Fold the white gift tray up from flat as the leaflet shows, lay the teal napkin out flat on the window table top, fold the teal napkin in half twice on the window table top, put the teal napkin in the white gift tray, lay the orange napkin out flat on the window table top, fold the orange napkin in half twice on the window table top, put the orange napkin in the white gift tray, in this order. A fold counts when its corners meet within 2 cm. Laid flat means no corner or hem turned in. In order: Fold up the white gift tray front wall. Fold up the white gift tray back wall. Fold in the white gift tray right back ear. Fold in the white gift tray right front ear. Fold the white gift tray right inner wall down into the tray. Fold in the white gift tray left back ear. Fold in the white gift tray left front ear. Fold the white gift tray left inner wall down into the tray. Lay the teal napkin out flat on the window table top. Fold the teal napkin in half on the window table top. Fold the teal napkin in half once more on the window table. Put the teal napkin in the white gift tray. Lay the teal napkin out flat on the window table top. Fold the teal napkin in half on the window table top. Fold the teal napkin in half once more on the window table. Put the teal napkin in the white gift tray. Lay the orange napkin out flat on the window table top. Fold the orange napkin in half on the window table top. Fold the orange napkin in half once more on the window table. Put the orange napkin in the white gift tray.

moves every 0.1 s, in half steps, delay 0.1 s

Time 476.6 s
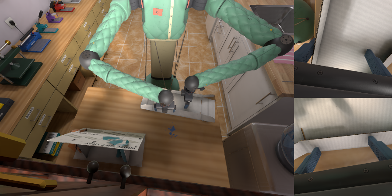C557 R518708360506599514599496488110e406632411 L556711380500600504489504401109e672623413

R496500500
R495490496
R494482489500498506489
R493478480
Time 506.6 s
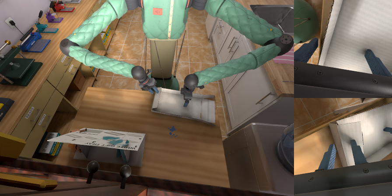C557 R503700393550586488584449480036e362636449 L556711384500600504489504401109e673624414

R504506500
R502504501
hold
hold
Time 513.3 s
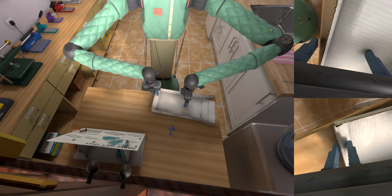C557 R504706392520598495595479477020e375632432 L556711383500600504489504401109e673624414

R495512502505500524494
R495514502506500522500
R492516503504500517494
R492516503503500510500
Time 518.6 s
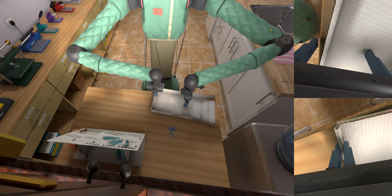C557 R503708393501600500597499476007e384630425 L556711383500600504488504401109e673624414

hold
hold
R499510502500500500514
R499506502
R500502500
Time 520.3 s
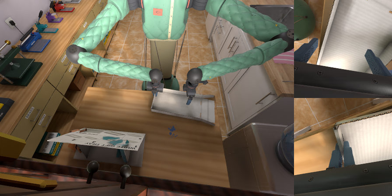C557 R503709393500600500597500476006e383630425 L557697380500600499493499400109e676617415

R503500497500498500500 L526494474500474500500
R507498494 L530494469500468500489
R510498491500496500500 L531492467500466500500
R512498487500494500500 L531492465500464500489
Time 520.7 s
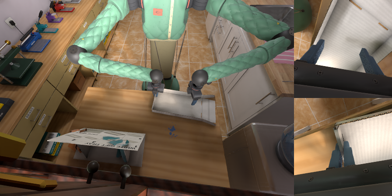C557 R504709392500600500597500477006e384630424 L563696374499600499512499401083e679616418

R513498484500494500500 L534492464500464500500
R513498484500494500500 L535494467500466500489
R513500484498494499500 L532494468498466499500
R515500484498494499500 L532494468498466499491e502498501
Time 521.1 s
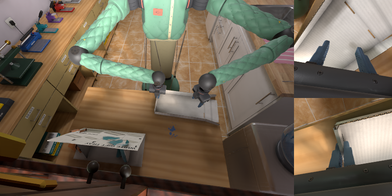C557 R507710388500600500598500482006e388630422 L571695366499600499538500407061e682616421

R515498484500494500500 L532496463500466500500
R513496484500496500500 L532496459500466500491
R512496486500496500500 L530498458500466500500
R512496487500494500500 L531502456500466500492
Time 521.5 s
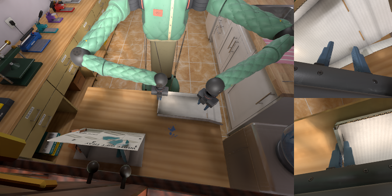C557 R511710384500600500599500486006e391630419 L578694357500600499560500420043e684615423

R509496489 L532504457500464500500
R507498492 L532504457499466497492
R503498497498498499500 L531502456499466497500e489502489
L531498456498466499492
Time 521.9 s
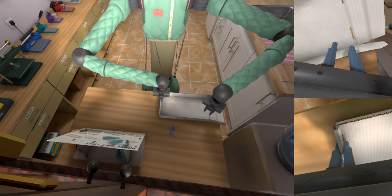C557 R513710382500600500599500488006e394630417 L585696347500600500579499438027e684616423

L533498455500464500500
L533500455500466500492
L529498456498466499500
L529500456498466499496
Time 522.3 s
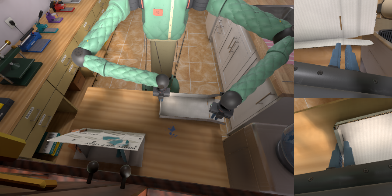C557 R513709382501600500599499489006e394630417 L592696337500600500592500461011e683616423

L527502459500468500500
L526500463500470500495e482504482
L523500470498476499500
L517498479498484499500
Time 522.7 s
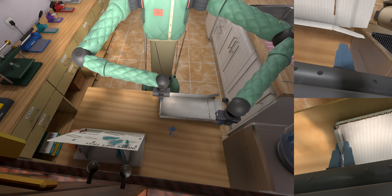C557 R513709382501600500599499489006e394629417 L598697327500600500599500483000e682617421

L508498490
L501496498500498500500
hold
hold
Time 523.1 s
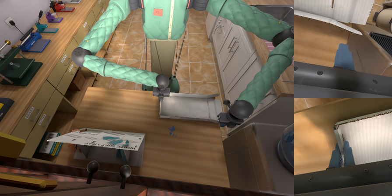C557 R513709382501600500599499489006e394629417 L600697325500600500599500488000e682617421

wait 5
R499498502500500500522
hold
hold
hold
hold
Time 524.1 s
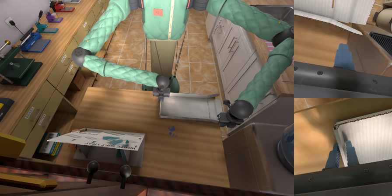C557 R513710382501600500599499489027e394629417 L600697325501600500599499488000e681617421

hold
R499488502500500500511
R499470502
R503452499500500500520
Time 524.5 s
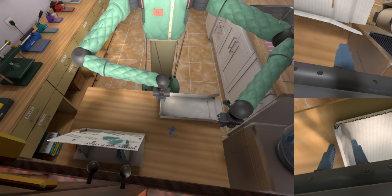C557 R513708382501600500599500489039e394629417 L600697325501600500599499488000e681617421

R507438494
R525448486500500500523 L498496504
R549470475
R565490468500500500524
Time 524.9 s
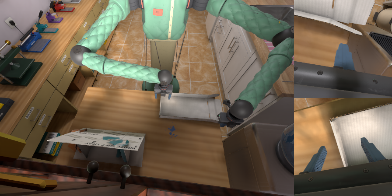C557 R517698379500600500599500489082e395624415 L600697325501600500599499488000e682617421

R569496468
R568502471500500500507
R564514476
R551530482
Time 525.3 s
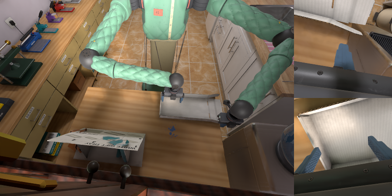C557 R532698372500600501599500489110e410625408 L600697325500600500599500488000e682617421

R536542486
R521544491
R510540497
R502532501
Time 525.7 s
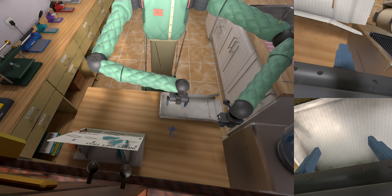C557 R539707369500600501599500489110e419630405 L600697325501600500599499488000e681617421

R499522502
R499516502
R498516504
R496518505
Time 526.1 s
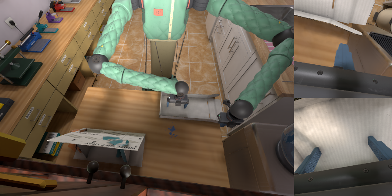C557 R539711369501600500599499489110e420633405 L600697325501600500599499488000e682616421

hold
hold
L500512500
L502524501
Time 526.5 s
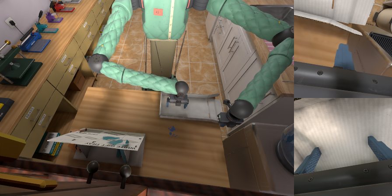C557 R539712369501600500599499489110e420633405 L600697325500600500599500488000e681617420

L505538504
L509546510
L514538523
L520524536e514506514
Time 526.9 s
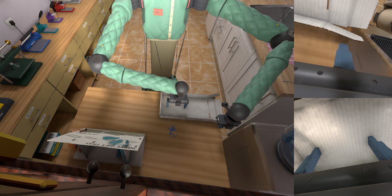C557 R539712369501600500599499489110e420633405 L602707327501600500599499488000e681620421

Re509510499 L521508545
L515500554
L506498561
R496518505 L496500559
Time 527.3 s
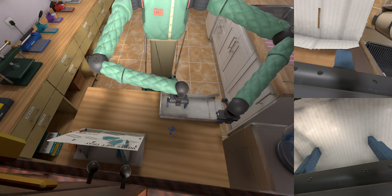C557 R539712369501600500599499489110e420632405 L606709337501600500599499488000e687619427

L484498556
L474498554
L463498543
L453498535
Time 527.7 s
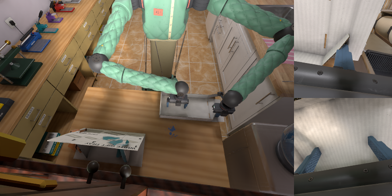C557 R539712369501600500599499489110e420632405 L602709348501600500599499488000e691619432

L445498523
L441498513
L441498498e463510459
L444498488
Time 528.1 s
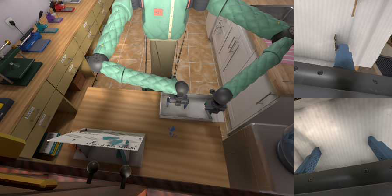C557 R539712369501600500599499489110e420632405 L591709352501600500599499488000e688621428

L448498479
L459500475
L467498474
L479498478
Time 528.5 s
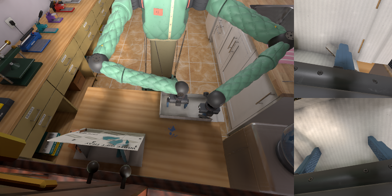C557 R539712369501600500599499489110e420632405 L581710347501600500599499488000e680623421

L490498487
hold
hold
hold
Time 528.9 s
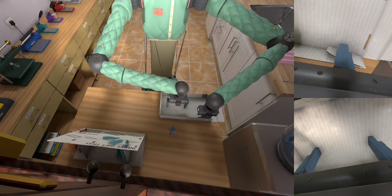C557 R539712369501600500599499489110e420632405 L579710344500600500599500488000e678624418

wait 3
L499498502
hold
hold
L509488515
L521476528
L539460537e536478529
L554452543
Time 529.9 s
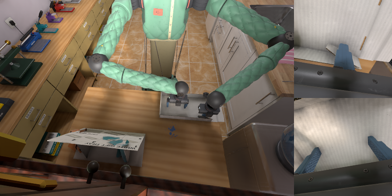C557 R539712369501600500599499489110e420632405 L581708347501600500599499488000e680623421

L556456549
L547466554
L544480563
L541492569
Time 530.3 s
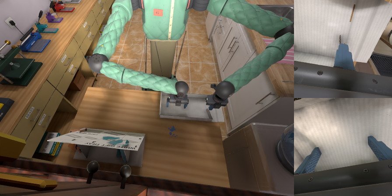C557 R539712369501600500599499489110e420632405 L593699357500600499599500488000e691617432

L544498574e540488557
L541496575
L541494575
L538498576
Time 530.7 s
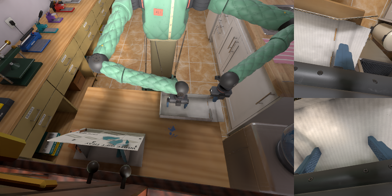C557 R539712369501600500599499489110e420632405 L602698372500600499599499488000e701614446

L526504575
L514510572
L506510559
L503506540
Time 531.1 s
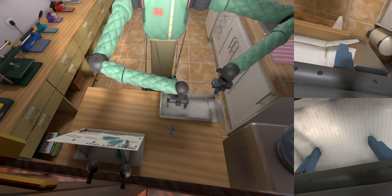C557 R539712369501600500599499489110e420632405 L608700388500600499599499488000e708612459

L502504522
hold
hold
hold
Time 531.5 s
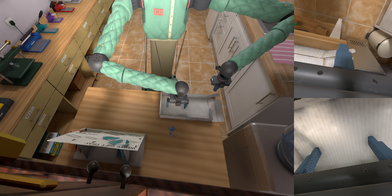C557 R539712369501600500599499489110e420632405 L609701393501600500599499488000e709612462

L499510502
L501522498
L502532490e492506482
L505536483
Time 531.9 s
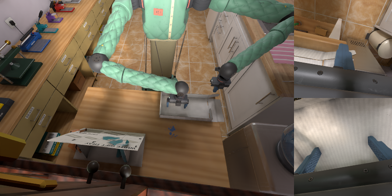C557 R539712369501600500599499489110e420632405 L609704392500600500599500488000e709613462

L509524467
L512508455
L506498448
L496496447
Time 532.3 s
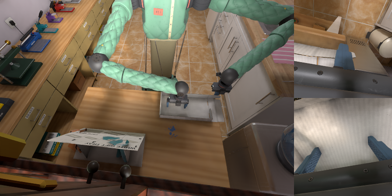C557 R539712369501600500599499489110e420632405 L612709384500600500599500488000e707614458

L483496450
L475496455
L466496460e471510449
L455498467
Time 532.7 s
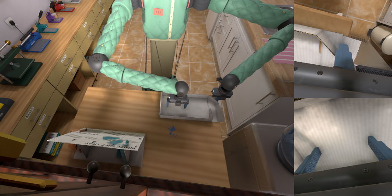C557 R539712369501600500599499489110e420632405 L608709374500600500599500488000e703616450

L451498478
L447498487
L447498498
L447498509
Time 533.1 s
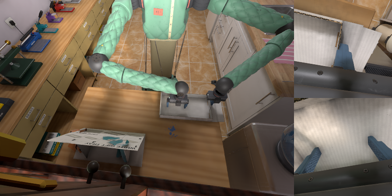C557 R539712369501600500599499489110e420632405 L597709369501600500599499488000e697619441

L451498521e478508469
L451498530
L460496535
L467496538
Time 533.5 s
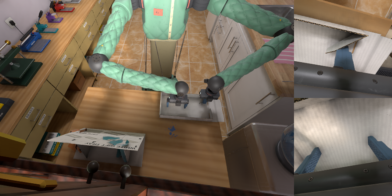C557 R539712369501600500599499489110e420632405 L587709374501600500599499488000e693620435

L478496534
L487496527
L493496517
hold
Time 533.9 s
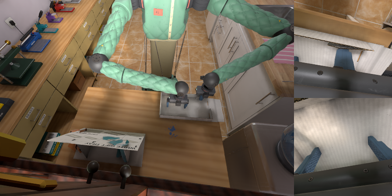C557 R539712369501600500599499489110e420632405 L583709380501600500599499488000e693621435

L499498502
hold
L500496500
L503488488
L509476471
L523466460
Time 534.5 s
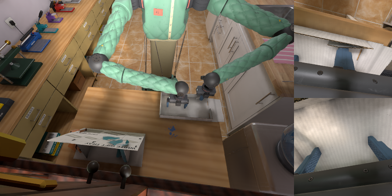C557 R539712369501600500599499489110e420632405 L584707378501600500599499488000e693621435

L537462457
L545460458498498504500e514476514
L550462462499498508500
L556476469502500516500
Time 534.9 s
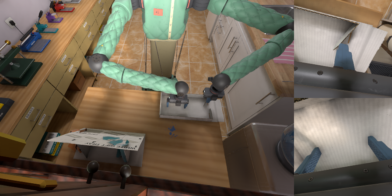C557 R539712369501600500599499489110e420632405 L592700369498600500599501489000e695617437

L564494476504500523500
L567502478502500527500
L567504478501500529500
L560512479503500529500
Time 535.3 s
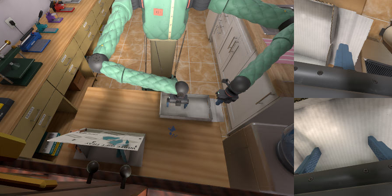C557 R539712369501600500599499489110e420632405 L606699363482598502598518489000e702614448

L556522484505500530500
L552528484503500529500
L545528484501500529500
L537524489501500524500
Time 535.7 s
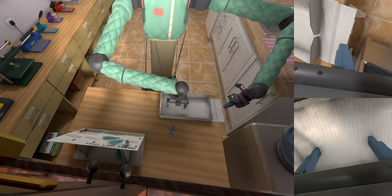C557 R539712369501600500599499489110e420632405 L618704359461592505591540490000e707615457

L529518492501500518500
L514508497
hold
L497498501500500500500
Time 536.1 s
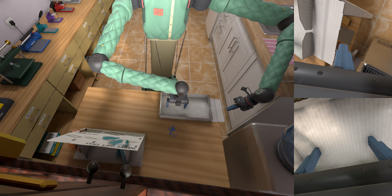C557 R539712369501600500599499489110e420632405 L624707357451587505586549490000e708617459

hold
hold
L490510504
L481524505e488510476
L478530506
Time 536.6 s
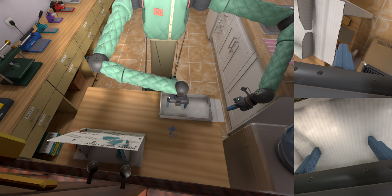C557 R539712369501600500599499489110e420632405 L623708357451587506586549490000e707617459

L481524503
L485520505
L488512502
L492498503
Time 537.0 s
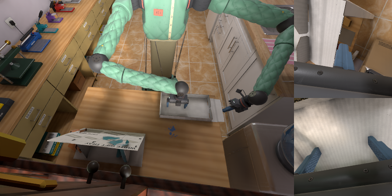C557 R539712369501600500599499489110e420633405 L619715358451587506586549490000e706619456

L494482504
L495472502
L493470501
L488468502
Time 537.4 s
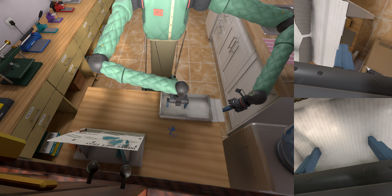C557 R539712369501600500599499489110e420633405 L618712358451587506586549490000e706618456

L483468504
L479466504
L477464504
L475466503
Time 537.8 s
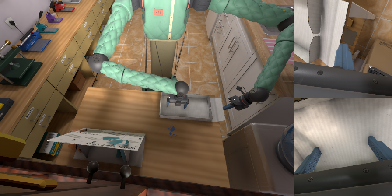C557 R539712369501600500599499489110e420633405 L616706358451587505587549490000e707617457

L475466503
L477468504
L479468504500500500514
L477472504500500496509
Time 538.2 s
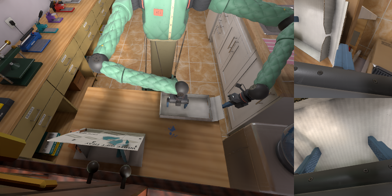C557 R539712369501600500599499489110e420633405 L612699359451587505586549490000e707616457

L477476504499500493516
L473480504497500490500e488494476
L473484504499500487515
L472488506499500487500
